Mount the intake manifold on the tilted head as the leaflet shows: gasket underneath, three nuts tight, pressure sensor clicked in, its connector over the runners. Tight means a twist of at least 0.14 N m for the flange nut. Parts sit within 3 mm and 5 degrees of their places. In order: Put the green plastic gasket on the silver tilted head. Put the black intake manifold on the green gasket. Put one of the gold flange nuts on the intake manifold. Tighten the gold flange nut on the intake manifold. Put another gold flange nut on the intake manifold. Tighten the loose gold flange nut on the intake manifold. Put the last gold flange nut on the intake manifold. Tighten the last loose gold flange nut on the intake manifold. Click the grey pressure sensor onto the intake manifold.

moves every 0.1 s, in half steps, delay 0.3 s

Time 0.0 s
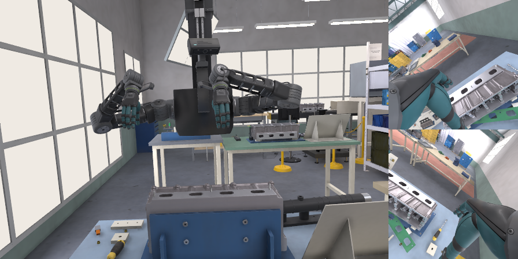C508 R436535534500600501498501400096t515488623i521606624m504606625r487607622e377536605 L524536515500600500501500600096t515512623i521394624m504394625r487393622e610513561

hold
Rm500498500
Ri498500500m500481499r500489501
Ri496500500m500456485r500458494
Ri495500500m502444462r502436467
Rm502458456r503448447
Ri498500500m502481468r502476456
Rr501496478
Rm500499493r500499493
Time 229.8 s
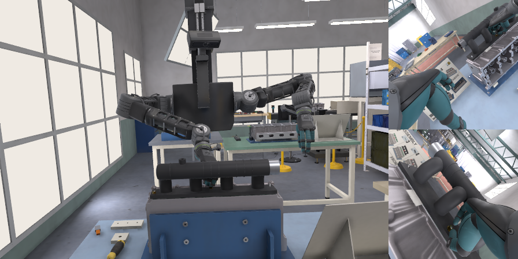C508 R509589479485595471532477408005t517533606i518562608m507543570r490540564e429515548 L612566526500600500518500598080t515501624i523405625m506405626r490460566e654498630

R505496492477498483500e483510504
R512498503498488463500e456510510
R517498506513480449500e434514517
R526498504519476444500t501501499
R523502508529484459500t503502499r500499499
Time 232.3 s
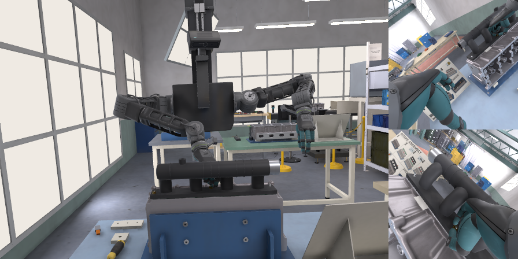C508 R512590482494599488535490407005t519534606i518563609m507543572r490541565e427515548 L612566526500600500518500598080t515501624i523405625m506405626r490460566e654498630

R508488479453498477500e482516503
R515494495483488456500r500499500e445518512
R518498505510480447500e433522516
R525498506519478444500i500501500e429524521
R523500508529484459500t503502498e460506515
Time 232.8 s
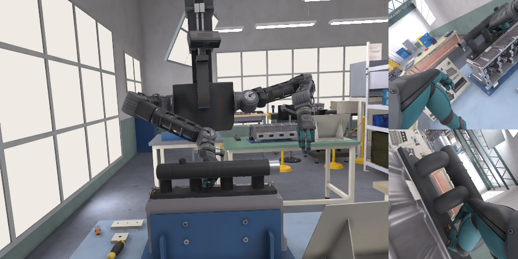C508 R508588477473587459533468411004t518533607i518561608m507543573r490541565e434514546 L612566526500600500518500598080t515501624i523405625m506405626r490460566e654498630

R515506517544492487500t506503498e496486502
R503508518549498512500e515484495
R488506511526504533500t501500500r500500501e530490491
R479502499498506548500e546482487
R478500493482506558500t500499500i500499500r500501501e562474485
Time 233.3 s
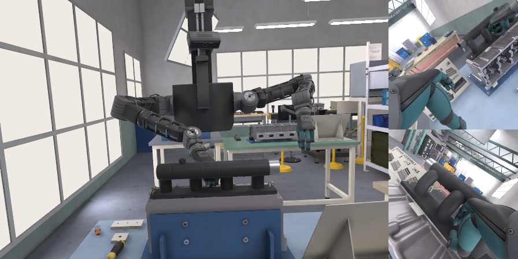C508 R513589480509597477534476409005t517533606i518561608m507543573r490540565e422516550 L612566526500600500518500598080t515501624i523405625m506405626r490460566e654499630

R471500493479506555500t499500500e562474488
R484500492472506532500
R496496488470504507500i500498500
R499494490479500496500i500499500
Rr501499499
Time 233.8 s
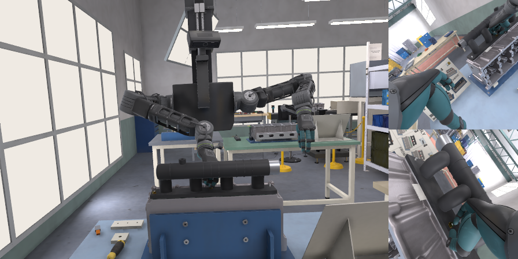C508 R508589481470593480535491407005t518533606i518562608m507543573r490541566e435511546 L612566526500600500518500598080t515501624i523405625m506405626r490460566e654498630

hold
hold
hold
R500498493485502493500
R503494488474500486500
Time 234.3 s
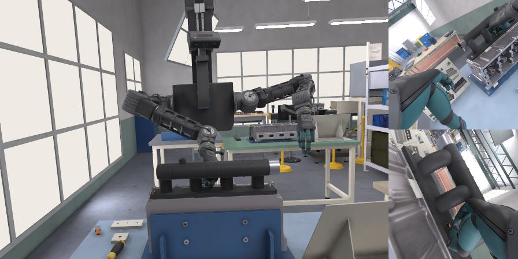C508 R508589479467588466535478409004t517533606i518561608m507543573r490540565e436512546 L612566526500600500518500598080t515501624i523405625m506405626r490460566e654499630

R509496496487492468500
R516498505507484452500i500501500e442514513
R522498507518478445500t501500500r499501501
R526498507523478448500
R519502515536488473500
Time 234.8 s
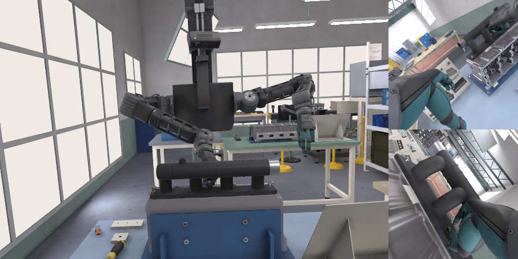C508 R509588477482589458533465412003t515533606i518560608m507543573r491540565e432515547 L612566526500600500518500598080t515501624i523405625m506405626r490460566e654499630

R511508524550498499500t512498500i499503500e508478498
R499506516540504523500t505500500i499501500m500500501e527486491
R484504506514506542500t501500500e538490489
R479500496492506554500t499500500i500499500e557482484
R474502493481506559500e566474485
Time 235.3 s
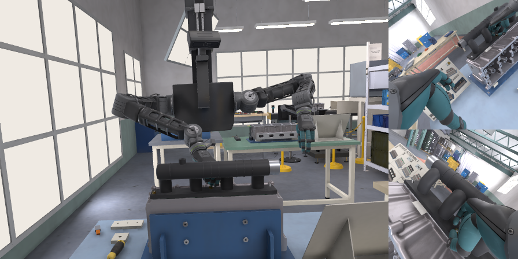C508 R513590482506599486534484407005t518533606i518562608m507543573r490541566e423515549 L612566526500600500518500598080t515501624i523405625m506405626r490460566e654498630

R477500492475506546500
R490496489469504518500i500497499
R499494487472502499500r501499500
R499496494484500495500i500499500
Ri500501500
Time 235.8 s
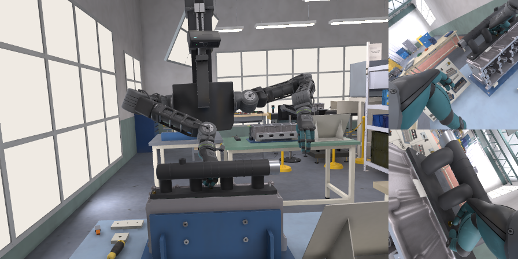C508 R507589480465591475534488407005t518533606i518562608m507543574r489541566e436511546 L612566526500600500518500598080t515501624i523405625m506405626r490460566e654498630

hold
hold
hold
R499498490487500494500
R504496483475498487500
R510498492487492468500r500501500e468514506
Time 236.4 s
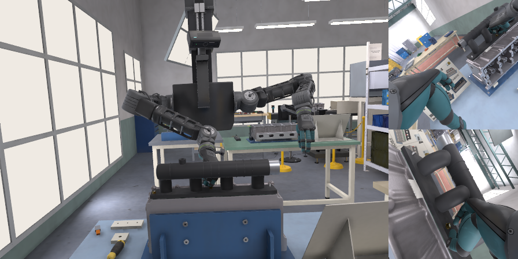C508 R507588479467588466534478409005t518533606i518562607m507543574r490540566e436512546 L612566526500600500518500598080t515501624i523405625m506405626r490460566e654498630

R518498502507484452500e445514512
R523496505518478445500e432520518
R526498507523480448500i499501501e444520517
R518500516537490472500t507500500i499502501e476496508
R510504525552496497500t512499500e506478499
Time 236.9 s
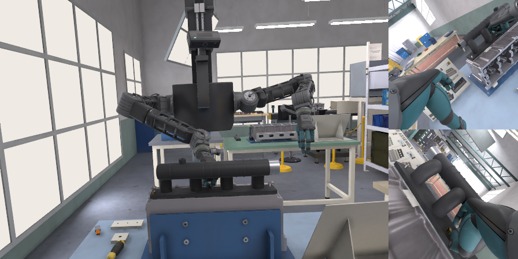C508 R510589477492591460533465412004t512533606i519560607m507543574r490540565e430514547 L611566526500600500518500598080t515501624i523405625m506405626r490460566e654498630

R502504520544500521500t510500499e527482491
R486504507514504542500t502500500e541486488
R478502498491506556500t498500500e560480484
R473502494481508559500i500498499e566476485
R479498489469508542500i500496499e551486490
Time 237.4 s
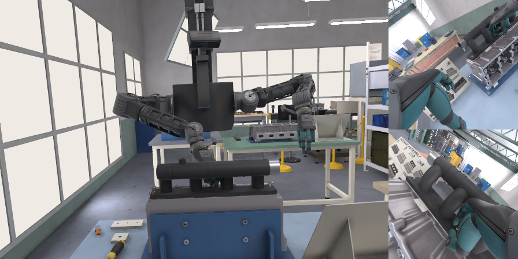C508 R512590482499599488535489407005t520533606i518562608m507543574r490541566e424514549 L612566526500600500518500598080t515501624i523405625m506405626r490460566e654498630

R496494476449506510500e525506495
R507490474453500477500r500499500e485516502
R515494491483488456500i500500499
R518498505509480449500i500501500
R525498506519478444500
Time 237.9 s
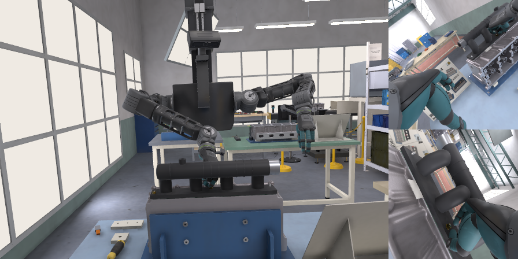C508 R508588478470587462533472410004t517533606i518561608m507543574r490541566e437511546 L612566526500600500518500598080t515501624i523405625m506405626r490460566e654498630

R523500512529484459500t506500500e458502514
R513502520545494486500t510500500i499503501r500501501e496478502
R509506527553498510500t513498500e518480495
R493504515532504532500t505500499e533488490
R480502502501506550500t499500500i500499500e552482486
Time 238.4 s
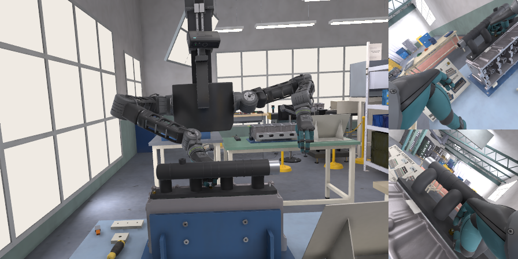C508 R512589479509595471533469411005t510533607i518561608m507543574r490540565e423516550 L611566526500600500518500598080t515501624i523405625m506405626r490460566e654498630

R477500495482506558500e564472486
R472500492477506554500i500496498e561474489
R482500491473506530500
R496496488470504507500i500498499
R498496489479502496500i500499500
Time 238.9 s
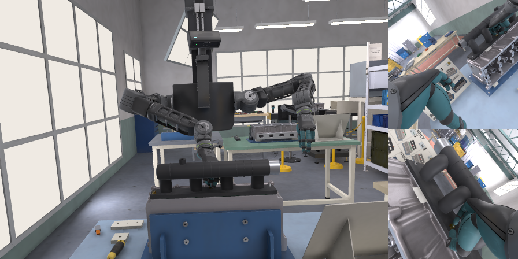C508 R509589481474595481535491407005t518533606i518563608m507543574r490540566e432510547 L612566526500600500518500598080t515501624i523405625m506405626r490460566e654498630

hold
R498500496498500499500i500501500
hold
hold
hold
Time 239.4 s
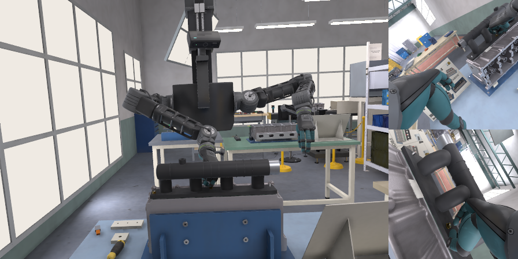C508 R508589479468589467534478408004t517533606i518561608m507543574r490540566e437510546 L612566526500600500518500598080t515501624i523405625m506405626r490460566e654498630

R500498493484500495500
R503498488474500488500
R506500494485496479500
R508498498501492472500e465508506
R509498501508488472500
R511498502507490474500
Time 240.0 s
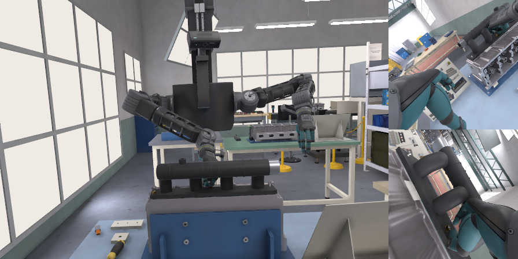C508 R508588477472586457533466412004t517533606i518561607m507543574r490540566e436512546 L612566526500600500518500598080t515501624i523405625m506405626r490460566e654498630

R510496504505494482500t503500500i499501501
R507496504504498493500t505500500r500499500
R505496510511498498500t507500499e499482502
R504496517519500500500t508500499e504476500
R500496514514504511500t508500499i499502501
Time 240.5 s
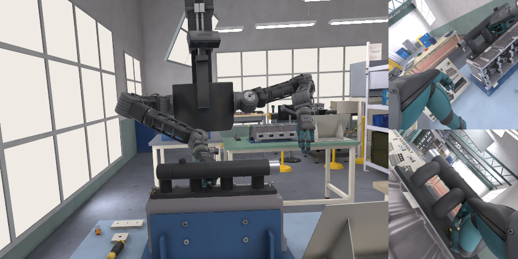C508 R510589477492591460533464413004t513533607i518560608m507543574r490540566e428514548 L611566526500600500518500598080t515501624i523405625m506405626r490460566e654498630

R493498503507508523500t502500500i500501500
R489500495498508532500t498500500i500500499r500501500
R488504492495508535500t497500500
R493506496495506523500
hold
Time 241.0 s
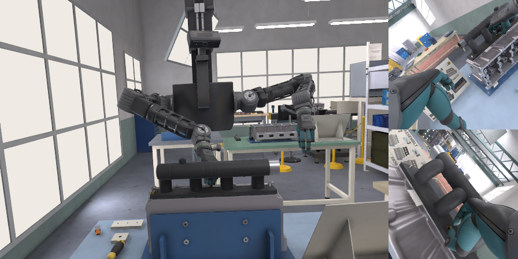C508 R509588480481593468534476409005t520533606i518562608m507543574r490540566e431510547 L612566526500600500518500598080t515501624i523405625m506405626r490460566e654498630

hold
hold
hold
R502500501501504491500
R506500502505510482500e492502502
R510502504505512477500r500499501
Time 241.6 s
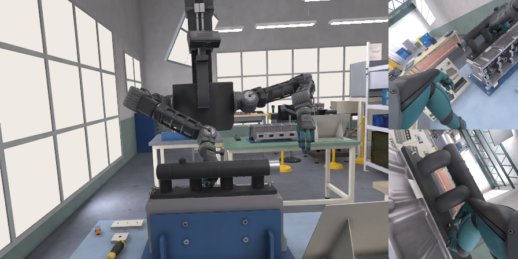C508 R508589479468588466534478409005t518533606i518561607m507543574r490540566e438509546 L612566526500600500518500598080t515501624i523405625m506405626r490460566e654498630

R510502504504512479500
R507504504506512487500
R503504502508512498500r500500499
R502504501510508504500
R502502501508504503500t500505500i501496500
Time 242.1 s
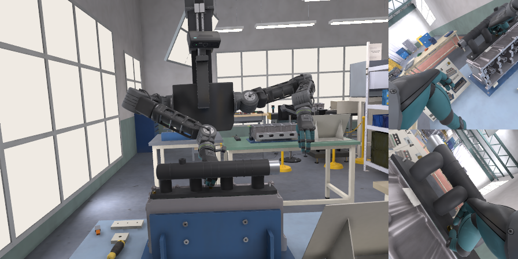C508 R509589479478593471524476406005t518533606i518561607m507543574r490540567e436510546 L612566526500600500518500598080t515501624i523405625m506405626r490460566e654499630

R500502500504500500500
Ri501495500
Ri499500500
R502500501t500500499i500497499
Rt500501498i500497498m500500499r500501499
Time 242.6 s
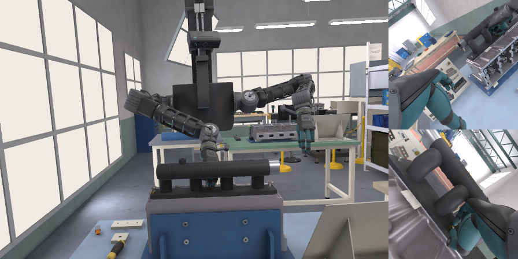C508 R510590480476595478518482403000t518536606i519559608m507543574r490540566e438511546 L612566526500600500518500598080t515501624i523405625m506405626r490460566e654499630

Ri501495498m500500498r500501498
Rt500502499m500500497
R499500502500502500500r500500498
R499502502501514503500t501504498i501495498m500500498r500500498
R501502503501528506500i501494497
R501502503500534507500t501505498m500500498r500500498
R501502503501534510500i501493497e552504497
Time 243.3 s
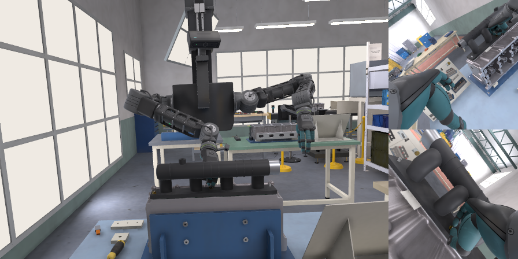C508 R510590480476595479517482403000t518536606i519557608m507543571r490541563e438511546 L612566526500600500518500598080t515501624i523405625m506405626r490460566e654499630

R499502502500522507500t501505498i502492496
Ri501493497
Rt500501499i500498499
Rt500499500i500501500
Rt500496501i500503499
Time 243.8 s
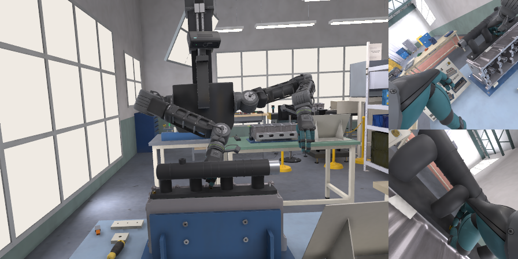C508 R510589480466593485494482402000t518537605i519558608m507543569r490541561e449513545 L612566526500600500518500598080t515501624i523405625m506405626r490460566e654499630

Ri500503500
Rt500498500
Rr500500501
R500494500494494498500
R500490500486486496500
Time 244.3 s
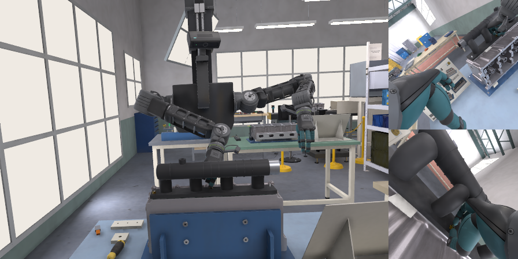C508 R510590481466593486494483402003t518534606i519561608m507543569r490541561e449513545 L612566526500600500518500598080t515501624i523405625m506405626r490460566e654499630

R497490501485474493500t500499500m500500502r500500501
R496492502488466490500m500500503r500500502e430510505
R491494504488458490500m500500504r500500503
R486498507488458490500t500499501
R488500507493472493500
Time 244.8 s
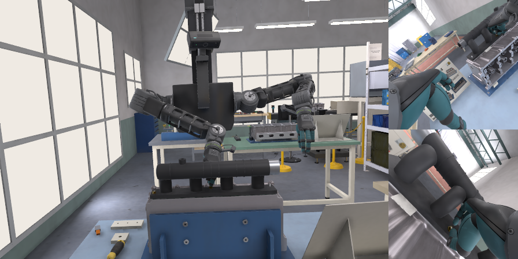C508 R510588480472592474506475403003t518534605i518561608m507543570r490541562e444511545 L612566526500600500518500598080t515501624i523405625m506405626r490460566e654499630

Rr500500501
hold
Rr500499501
hold
hold
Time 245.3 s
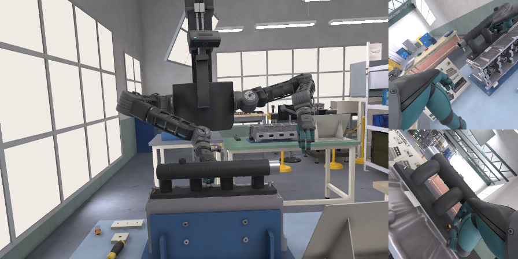C508 R509587481485592463527467409004t518533606i518561608m507543573r490541565e429513548 L612566526500600500518500598080t515501624i523405625m506405626r490460566e654498630

R499488521
R500474545e487478506
R501466569e483474508
R498468584502502501500t500495501i499505500m500500501e485472509
R477482585504506505500
R450498575504510509500t500496500
R426510564505512510500
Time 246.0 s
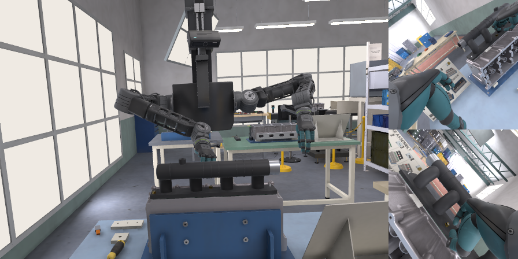C508 R509583489485591462527467409004t518533606i518561608m507543573r490540566e427509549 L611566526500600500518500598080t515501624i523405625m506405626r490460566e654498630

R416516560504512512500e454492520
R413520558506514513500e455492521
R415520559506514513500e457496522
R413522558506514513500e453500525
R412520560506514513500e452500526
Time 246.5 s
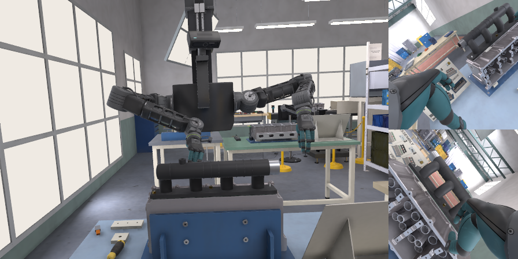C508 R495582509476591466522471407012t518528607i517566608m507543574r490540566e417506553 L612566526500600500518500598080t515501624i523405625m506405626r490460566e654498630

R413520558506514513500e453506529
R413520558504514512500e453506532
R413520558504514512500e451508535
R420518555505512510500e443528544
R450514534505508508500e458532532
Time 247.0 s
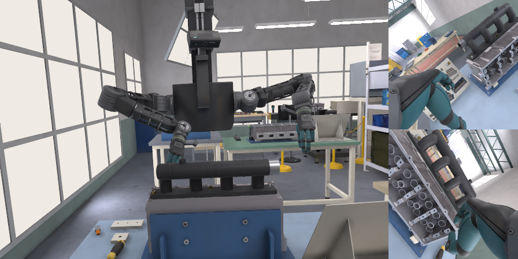C508 R472587525463589474513478403012t518528607i517566608m507543574r490540566e405506560 L612566526500600500518500598080t515501624i523405625m506405626r490460566e654498630

R480506513
hold
hold
hold
R502502501
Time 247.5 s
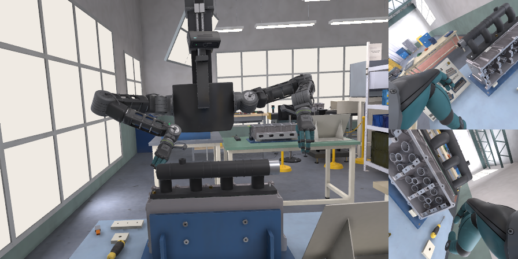C508 R455591536455587480507481402012t518528607i517566608m507543574r490540566e394511568 L611566526500600500518500598080t515501624i523405625m506405626r490460566e654499630

R504504500
R504506500501500498500
R506508502502500497500e496518502
R510510504502500494500e492524505
R511512505502500494500e492528505
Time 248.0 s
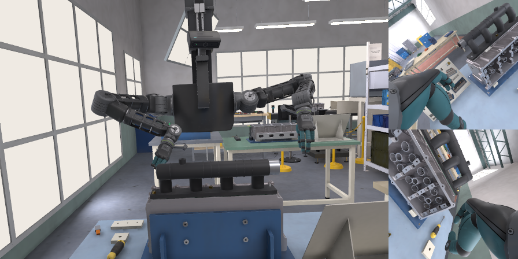C508 R456591536455587480507481402012t518528607i517566608m507543574r490540566e394511568 L612566526500600500518500598080t515501624i523405625m506405626r490460566e654499630

R512514503502498494500e495526504
R514518504503500492500e492532505
R516520505504500490500e492538509
R515522507504500490500e487542513
R512522508504502490500e489542514
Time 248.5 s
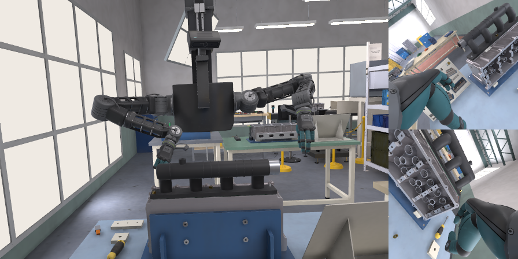C508 R459594537459589482506483402012t518528607i517566608m507543574r490540566e393517569 L612566526500600500518500598080t515501624i523405625m506405626r490460566e654498630

R510526506504502490500e489546517
R507526507504502490500e490550522
R507528507502504489500e489550524
R504530509504506490500e487550527
R499530509503506492500e487550532
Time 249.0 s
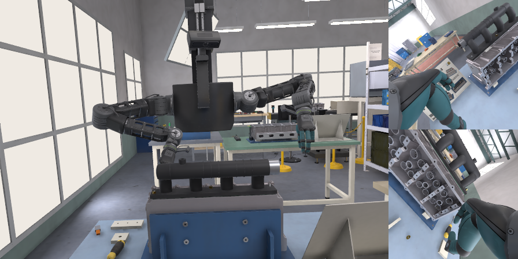C508 R462600539466593485504486401012t518528607i517566608m507543574r490540566e391528572 L612566526500600500518500598080t515501624i523405625m506405626r490460566e654498630

R492532509503506492500e484548540
R489534510503508492500e486546541
R482536510503510495500e486544544
R478536512502510497500e486542548
R471536515503510499500e486538552
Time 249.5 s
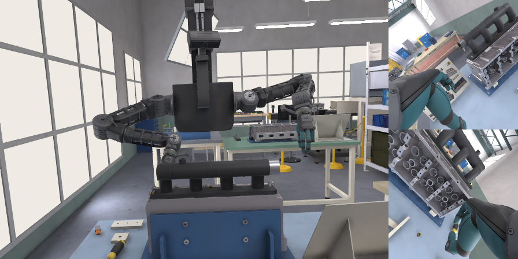C508 R463607541473596490498489401012t518528607i517566608m507543574r490540566e388541579 L612566526500600500518500598080t515501624i523405625m506405626r490460566e654498630

R466538516503510499500e484532554
R459538516503510502500e486528555
R455536519502510504500e486524555
R450536523503510507500e486518555
R446536525504508509500e488514556
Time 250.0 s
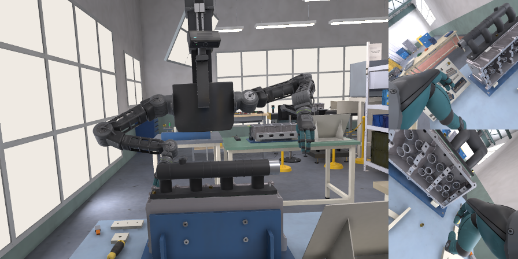C508 R457617545475597495489492401012t518528607i517566608m507543574r490540566e384551592 L612566526500600500518500598080t515501624i523405625m506405626r490460566e654498630

R443534526504508509500e488508556
R441532529502508511500e487504554
R440530531503506514500e488500549
R438528530503506514500e489496547
R438524530503504514500e490492546
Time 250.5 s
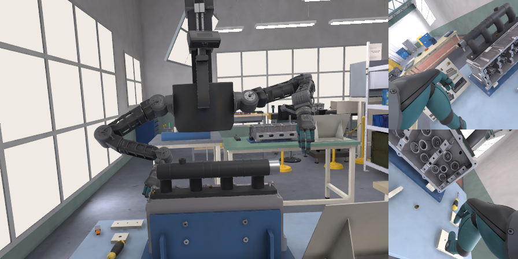C508 R443626551469595500481494402012t518528607i517566608m507543574r490540566e381555607 L612566526500600500518500598080t515501624i523405625m506405626r490460566e654498630

R439522532505504515500e489490543
R441518533505502515500e491486537
R445516531503502514500e492486535
R448514529503500514500e492486531
R451510528505500515500e493486526
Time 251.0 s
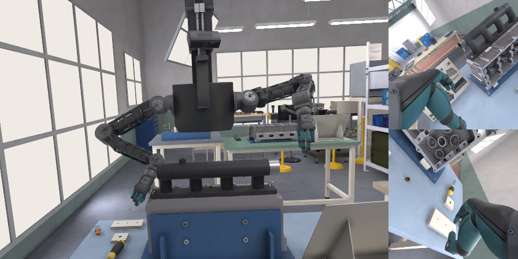C508 R427633559458591505477495403012t518528607i517566608m507543574r490540566e378554619 L612566526500600500518500598080t515501624i523405625m506405626r490460566e654498630

R453506525505498515500e493484522
R457506522503498514500e494484520
R461506520502498511500e495486518
R465504521502498511500e495486516
R470502517504498509500e495488511
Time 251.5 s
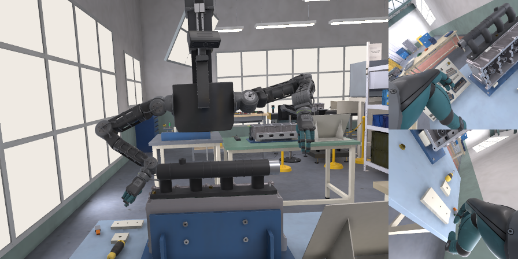C508 R413636567447584509477496403012t518528607i517566608m507543574r490540566e376550627 L612566526500600500518500598080t515501624i523405625m506405626r490460566e654498630

R475500513504498509500e495488508
R479500510503498507500e497490508
R485500509501498506500e497492508
R488502507e498494506
R492500505501498503500
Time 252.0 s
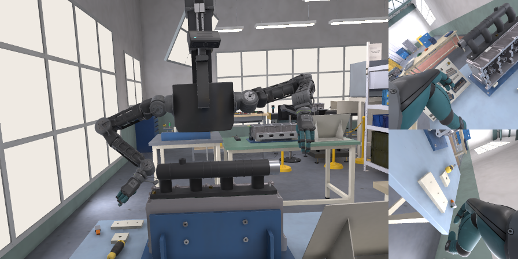C508 R404637572439579510480496402012t518528607i517566608m507543574r490540566e374546630 L612566526500600500518500598080t515501624i523405625m506405626r490460566e654498630

R496500502
hold
hold
R500500500
hold
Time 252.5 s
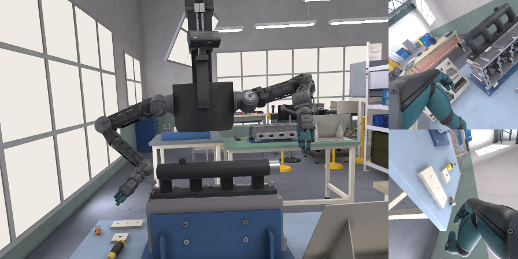C508 R401637573436576509482496402012t518528607i517566608m507543574r490540566e374544631 L612566526500600500518500598080t515501624i523405625m506405626r490460566e654498630

B499500502
B498500510
B496500522
B494500535
B491500547
B489501557
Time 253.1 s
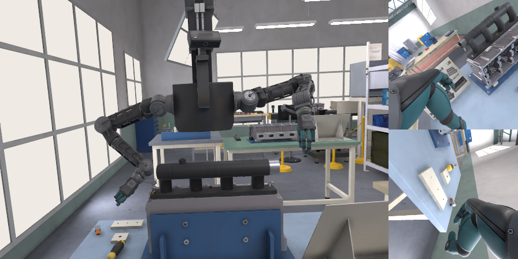C508 R402637572436576508483496401012t518528607i517566608m507543574r490540566e374544630 L613566529500600500517500599080t515501624i523405625m506405626r490460566e654498632

B487502565
B486502572
B485502577
B485504579
B485505579
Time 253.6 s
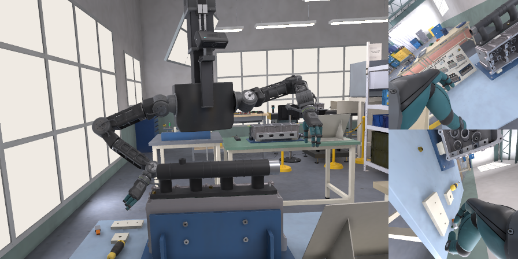C508 R417637557436576495503496400012t518528607i517566608m507543574r490540566e377544611 L633566555500600500497500600080t515501624i523405625m506405626r490460566e652498662

B486505578
B487506574
B489506568
B490506560
B492505550
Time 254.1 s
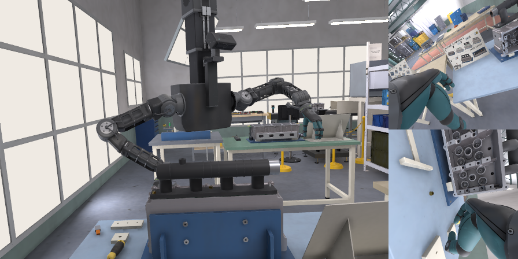C508 R445637541440576477531497405012t518528607i517566608m507543574r490540566e391545582 L652566601500600500469500595080t515501624i523405625m506405626r490460566e641498708

B494504539
B496503528
B498502516
hold
hold
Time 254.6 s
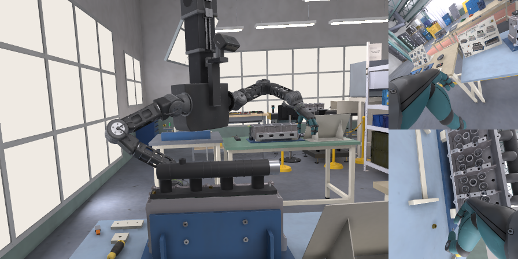C508 R466637535445576467548497413012t518528607i517566608m507543574r490540566e408545563 L659566633500600500452500587080t515501624i523405625m506405626r490460566e626498739

hold
hold
hold
hold
hold
